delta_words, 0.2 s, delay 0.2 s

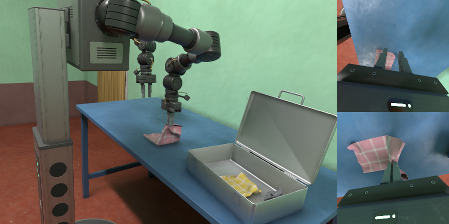R 41 427 1205, 2 100 -4, 57 -5 -82, 3. L -102 349 1451, 8 99 -12, 82 0 57, 30. Base. Camera 541, 2 29 96, 100 -8 0

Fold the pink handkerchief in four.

R left 1 away 3 tipaway 0 open 1 L right 1 near 1 B500500500
